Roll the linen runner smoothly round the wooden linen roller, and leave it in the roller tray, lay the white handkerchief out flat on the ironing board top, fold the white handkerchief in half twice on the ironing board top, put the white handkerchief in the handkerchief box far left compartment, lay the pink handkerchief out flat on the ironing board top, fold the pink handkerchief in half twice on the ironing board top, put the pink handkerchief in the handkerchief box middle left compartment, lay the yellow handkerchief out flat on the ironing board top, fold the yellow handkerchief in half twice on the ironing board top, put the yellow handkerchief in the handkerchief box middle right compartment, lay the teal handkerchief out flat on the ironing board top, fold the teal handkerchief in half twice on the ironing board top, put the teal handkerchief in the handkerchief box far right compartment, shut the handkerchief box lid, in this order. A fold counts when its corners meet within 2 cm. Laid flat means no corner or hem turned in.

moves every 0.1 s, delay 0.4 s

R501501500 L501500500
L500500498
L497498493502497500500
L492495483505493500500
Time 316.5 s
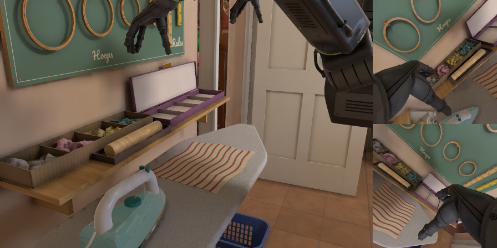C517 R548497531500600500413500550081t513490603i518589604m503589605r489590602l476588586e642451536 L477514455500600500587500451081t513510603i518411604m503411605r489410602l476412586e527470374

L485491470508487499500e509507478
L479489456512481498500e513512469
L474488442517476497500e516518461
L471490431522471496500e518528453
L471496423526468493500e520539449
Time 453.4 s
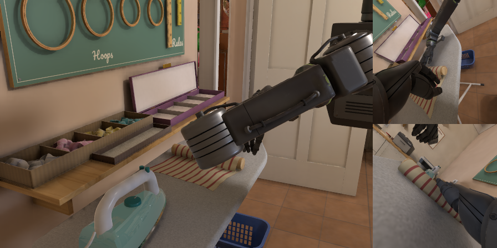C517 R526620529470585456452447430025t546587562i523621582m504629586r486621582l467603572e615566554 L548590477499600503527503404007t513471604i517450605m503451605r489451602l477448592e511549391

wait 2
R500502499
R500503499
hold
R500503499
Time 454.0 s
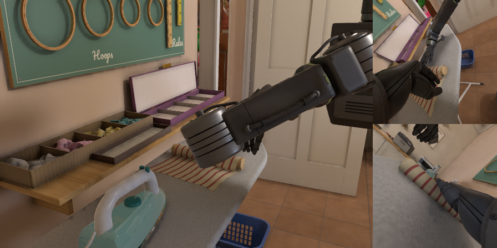C517 R526621529470585456452447430025t546587562i523621582m504629586r486621582l467603572e615566554 L548589477499600502527503404007t513471604i517450605m503451605r489451602l477448592e511549391

R500503497
R498504495
R496504492
R494504490
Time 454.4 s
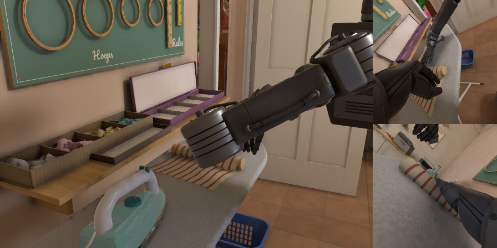C517 R526621529470585456452447430025t546587562i523621582m504629586r486621582l467603572e614567554 L548589477499600502527503404007t513471604i517450605m503451605r489451602l477448592e511549391

R493503488
R492503487
R490503485
R489503483
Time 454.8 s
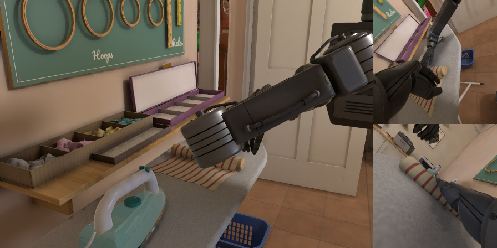C517 R525622528470585456452447431025t546587562i523621581m504629586r486621582l467603572e613567553 L548589477499600502527503404007t513471604i517450605m503451605r489451602l477448592e511549391

R489502483i499499500
R489502483l499498503
R489502483t499500501
R489503483t499500502l499497503
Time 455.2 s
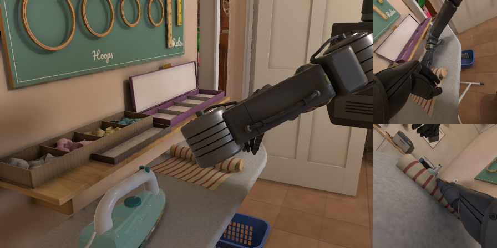C517 R522623524469584456452446431025t546587562i523621581m504629586r486621582l467605570e611568552 L548589477499600502527503404007t513471604i517450605m503451605r489451602l477448592e511549391

R489503483t499499503l499499501
R490503484t499499504l499499501
R490503486t499498505l500498501
R491502486l501499501 L500501500
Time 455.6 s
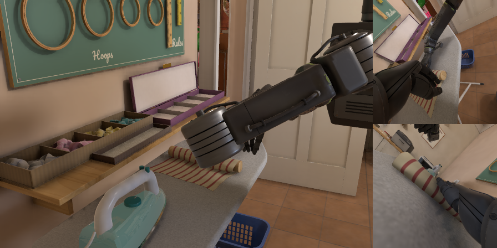C517 R519622519470584455452446431024t547588560i522620581m504629586r486621582l466604571e609569550 L548589477499600502527503404007t513471604i517450605m503451605r489451602l477448592e511549391

R491502486t499497505l501500499
R491503486t499497505
R490503486t499498505l500501499
R490503485t498498505
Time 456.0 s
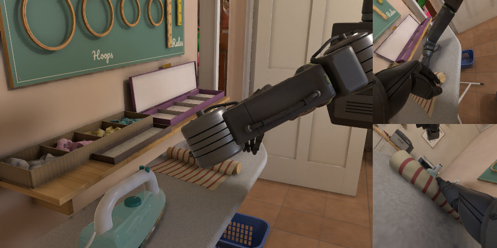C517 R516622514470584455452446431024t548588560i522620581m504629586r486621582l466602573e606570547 L548589476499600502527503404007t513471604i517450605m503451605r489451602l477448592e511549391

R490503485t498498505
R490504485
R490503486
R490503486t498498504
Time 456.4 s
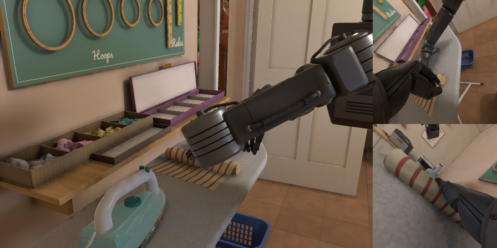C517 R513621510470584455452446431024t547587561i522620581m504629586r486621582l467603571e604570546 L548589477499600502527503404007t513471604i517450605m503451605r489451602l477448592e511549391

R490503486
R490503486
R490503486t499499502
R490502486
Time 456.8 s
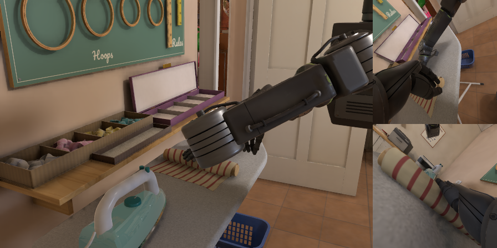C517 R510621506470584456452446431025t547587563i522620581m504629586r486621582l467603571e601571544 L548589476499600502527503404007t513471604i517450605m503451605r489451602l477448592e511549391

R491502487t499500500
R493502490
Rt500501499
Rt500501499
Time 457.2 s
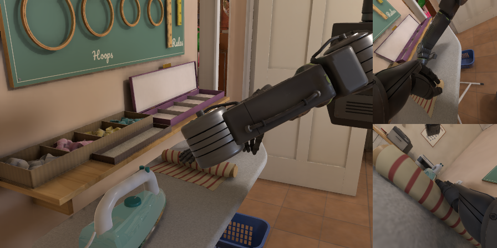C517 R507620501470585456452447431026t546586565i522620581m504629586r486621582l467603571e598571542 L548589476499600502527503404007t513471604i517450605m503451605r489451602l477448592e511549391

Rt500501499
Rt500501499
Rt500501499
hold
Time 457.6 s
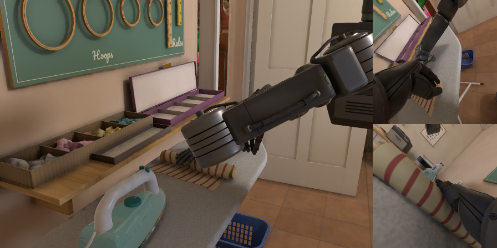C517 R505620498470585456452447430026t546586564i522620581m504629586r486621582l467603571e596571540 L548589476499600502527503404007t513471604i517450605m503451605r489451602l477448592e511549391

Rt501500499
R501501500 L496497499t500503500i500498500m500497500r500497500l500498500
R502496501t500500499 L487488497499501500500
R503492501 L477476495498501499500t500504500i500496500m500496500r500495500l500496500
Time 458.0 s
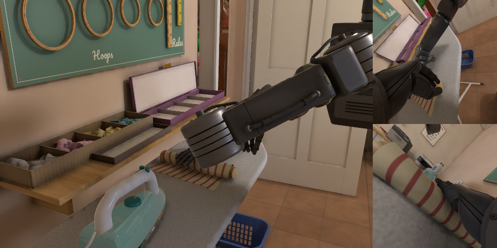C517 R505620498470585456452447430025t547587563i522620581m504629586r486621582l467603571e596571540 L548589476499600502527503404007t513471604i517450605m503451605r489451602l477448592e511549391

R504490503 L470467493t500503500m500497500
R506491505t500500501 L466460492498500499500t500504500i500496500m500496500r500496500l500496500
R510495510 L464458490t500506500i500494500m500494500r500495500l500494500
R515498515 L462456488499500500500t500504500i500496500m500496500r500497500l500496500e499460473
R520500520499500500500 L460456484t500508500i500492500m500493500r500493500l500493500e504461469
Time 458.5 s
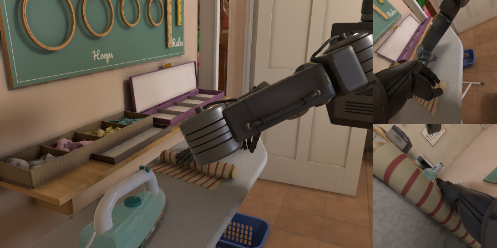C517 R505619499470585456452447430024t546588562i522620581m504629586r486621582l467603571e597571541 L545587476499600502526502403013t513473604i517448605m503448605r489448602l477446592e510546389

R524501524t501500500 L459455482t500503500i500497500m500497500r500497500l500497500
R523502524 L458455480t500508500i500493500m500493500r500492500l500493500
R521503521 L458457478t500503500i500498500m500497500r500497500l500497500
R515505516t498501500 L459460477t500508500i500493500m500493500r500492500l500493500
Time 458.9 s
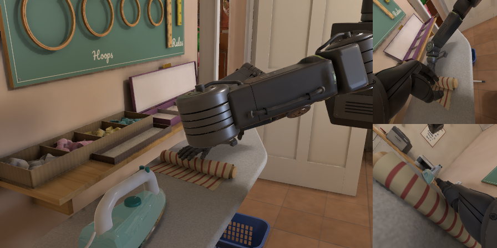C517 R507617501470585456452447430025t547587562i522620581m504629586r486621582l467603571e599570543 L534574473500600500526500403024t513479604i517442605m503442605r489442602l477440592e508534382

R510506512t497501500 L461462477t500503500i500498500m500498500r500498500l500498500
R506507508 L464463476t500507500i500493500m500493500r500493500l500493500
R504509506t499500500 L467462476t500502500i500497500m500498500r500498500l500498500
R503509504t501499500 L470463475t500507500i500492500m500493500r500493500l500494499
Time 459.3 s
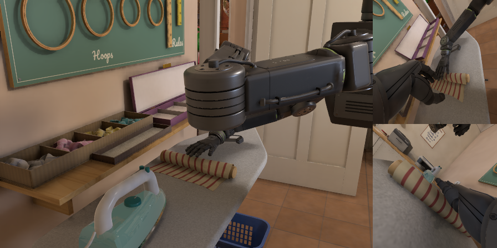C517 R514617508470584456452446431025t548587562i522620581m504629586r486621582l467603571e606570547 L521560468500600500526500403037t512485604i517436605m503436605r489435603l477434592e511524372

R502509503 L475467477t500507500i500493500m500493500r500494500l500495499
L484477484m500494500
Rt501500500
R501502500
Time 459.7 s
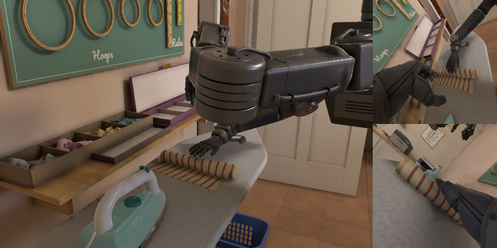C517 R516619511470584456452446431024t545588562i522620581m504629586r486621582l467603571e608570548 L509549460500600500526500403048t512491604i518430606m503430605r489430603l477427592e515519364

hold
hold
hold
hold
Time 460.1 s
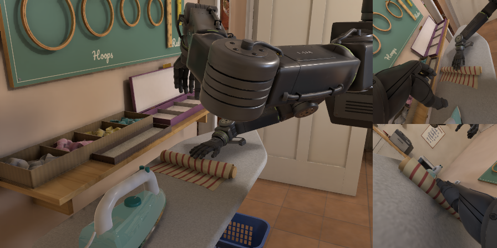C517 R516621512470584455452446431025t546587562i522620581m504629586r486621582l467603571e607571547 L503540455500600500526500403061t512498604i518424606m503424605r489424603l477424591e517516361

hold
R501500501
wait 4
R500502500
hold
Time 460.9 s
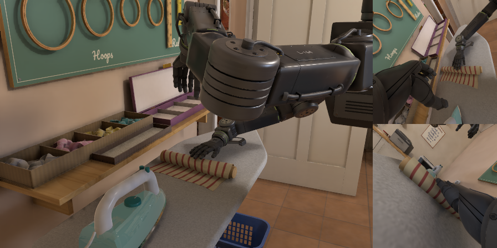C517 R516621512470584456452446431025t547587562i522620581m504629586r486621582l467603571e608571547 L502540455500600500526500403062t512498604i518423606m503424605r489424603l477424591e517516361

R501503500
R501503500
R501503499
R500503498
R498504495
R496504493
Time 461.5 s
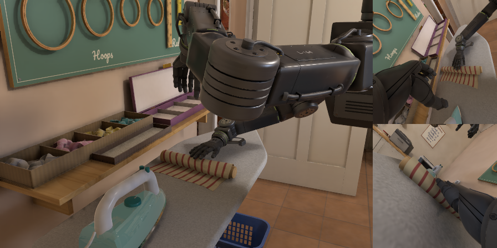C517 R516621512470584456452446431025t547587562i522620581m504629586r486621582l467603571e607571547 L502540455500600500526500403062t512498604i518423606m503424605r489424603l477424591e517516361

R495504491i501500501r499500501
R493502489
R492502487
R491502485r500498502
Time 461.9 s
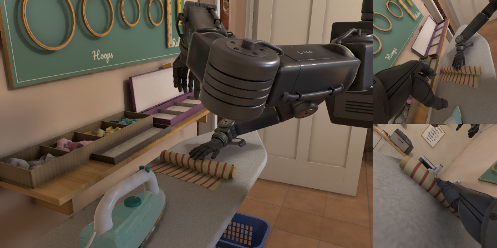C517 R516622512470584455452446431025t547587562i522620581m504629586r486622581l467603571e607571546 L502540455500600500526500403062t512498604i518423606m503424605r489424603l477424591e517516361

R490502484i500499502
R489502483r500498502l500498502
R489502483l499498503
R488503483l499497504
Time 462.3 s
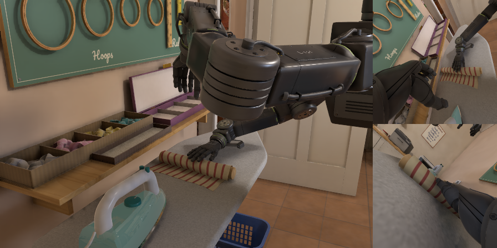C517 R514623509469584455452446431025t547587562i523621581m504629586r485623580l467604570e605572544 L502540455500600500526500403062t512498604i518423606m503424605r489424603l477424591e517516361

R489503483i499499501
R489503484t499499503r500500499
R490503485i499500499
R490503485t498498504i500501499r500501499
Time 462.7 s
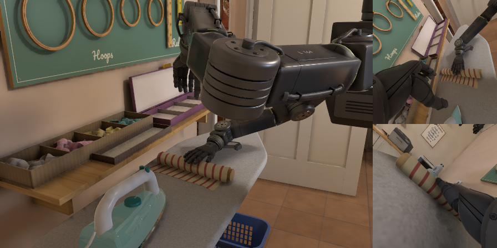C517 R511622504469584455452446431025t547588561i523621581m504629586r485621582l467605570e602573542 L502540455500600500526500403062t512498604i518423606m503424605r489424603l477424591e517516361

R491503486t498499504l499498502
R491503486
R491503486t498498505i500500499l500499500
R490503486t497498506i500501498l500501499
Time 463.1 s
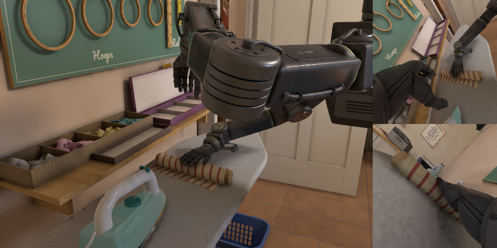C517 R507622499470584455452446431024t548588560i522620582m504629586r485621582l467603572e599573539 L502540455500600500526500403062t512498604i518423606m503424605r489424603l477424591e517516361

R490503486i500500499l501502498
R490504486t496498506
R490504486t498498504i500499501
R490504486t499498505
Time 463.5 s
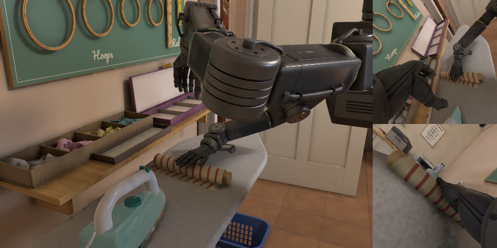C517 R504622495470584455452446431024t548588560i522621582m504629586r485622581l466601574e596573536 L503540455500600500526500403062t512498604i518423606m503424605r489424603l477424591e517516361

R490503486t498497505
R490503486
R490503486t499498504 L500501500
R490502486t497499503
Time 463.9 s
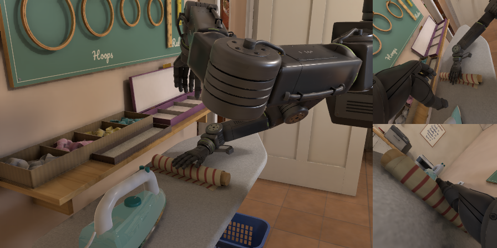C517 R501621490470584455452446431025t546588562i522621581m504629586r485622581l467603572e592573533 L503540454500600500526500403062t512498604i518423606m503424605r489424603l477424591e517516361

R490502486t497500502
R491503486t498500500
R493503488t501500499
Rt502500498
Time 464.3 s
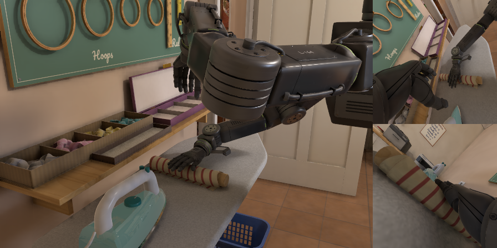C517 R498620486470584455452446431027t547585565i522620581m504629586r485622581l467603572e590572531 L503540454500600500526500403062t512498604i518423606m503424605r489424603l477424591e517516361

Rt503500498
Rt503500498
hold
Rt503500499
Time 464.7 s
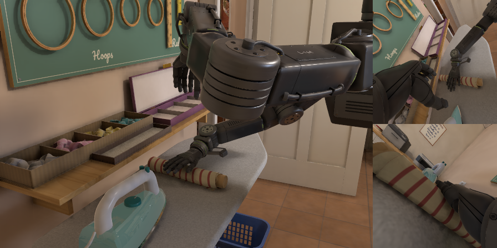C517 R495620483470584455451446431026t543586566i522620581m504629586r485622581l467603572e587572528 L502540455500600500526500403062t512498604i518423606m503424605r489424603l477424591e517516361

R501500500500500500500t503500499
R502498500500500501500
R503495501
R504493501501500502500
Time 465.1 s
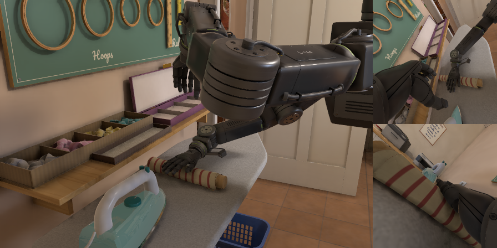C517 R495620482470585455451447431025t545587563i522620581m504629586r485622581l467603572e586572527 L502540455500600500526500403062t512498604i518423606m503424605r489424603l477424591e517516361

R505492503t499500500
R508494507
R511496512t499500500
R516500520
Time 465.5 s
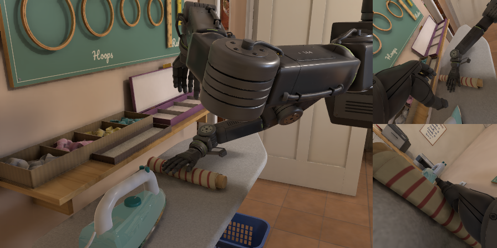C517 R495619482470584456451447431025t548587562i522620581m504629586r485622581l467603572e587572528 L502540454500600500526500403062t512498604i518423606m503424605r489424603l477424591e517516361

R521502526
R523502527
R523502525
R519503520
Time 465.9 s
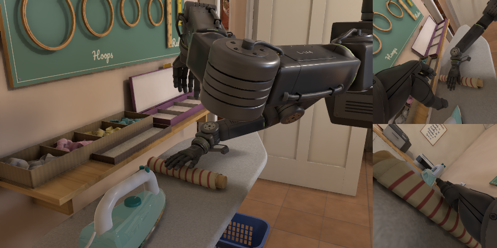C517 R497617484469585457452447430025t547587562i522620581m504629586r485622581l467603572e589572531 L502540454500600500526500403062t512498604i518423606m503424605r489424603l477424591e517516361

R514504515
R509506510
R507507508
R505509506
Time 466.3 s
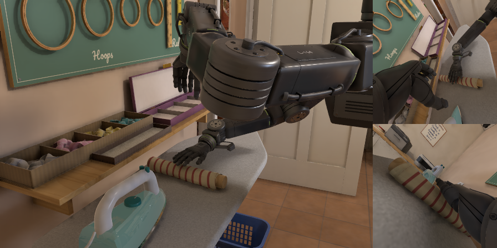C517 R503618492469585457452447430025t547587562i522620581m504629586r485622581l467603572e596573537 L502540455500600500526500403062t512498604i518423606m503424605r489424603l477424591e517516361

R504510505
R503508503
hold
hold
